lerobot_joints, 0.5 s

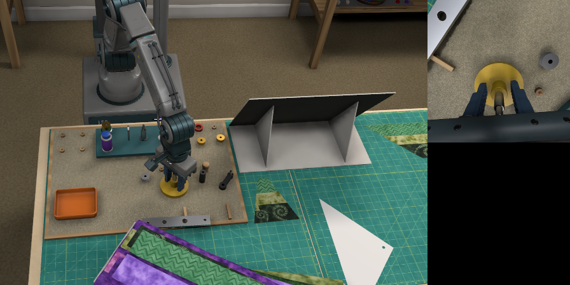R joints -3 26 16 101 -9 54 72, 547 128 37, 0 0 -100, -76 -65 0, 37. Torso joints 460. Base. Camera 1443 -17 1223, -65 18 -74, 16 98 9
{"j1.pos": -2.7, "j2.pos": 26.5, "j3.pos": 15.8, "j4.pos": 100.6, "j5.pos": -8.6, "j6.pos": 54.2, "j7.pos": 71.7, "grip.pos": 34, "t1.pos": 460.5, "forward.pos": 0.0, "left.pos": 0.0, "turn_left.pos": 0.0}

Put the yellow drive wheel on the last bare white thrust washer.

{"j1.pos": -2.5, "j2.pos": 24.9, "j3.pos": 15.9, "j4.pos": 99.7, "j5.pos": -8.0, "j6.pos": 56.5, "j7.pos": 71.2, "grip.pos": 13, "t1.pos": 460.5, "forward.pos": -0.1, "left.pos": 0.0, "turn_left.pos": 0.0}
